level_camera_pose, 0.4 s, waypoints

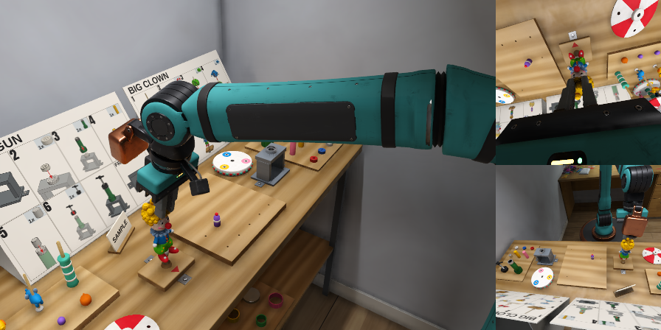R -165 477 593, -22 96 15, -55 0 -83, 14. Camera 645, 0 54 84, 100 1 0
R459619398478596515445500417014

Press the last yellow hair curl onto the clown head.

R459618398478596515445500417013
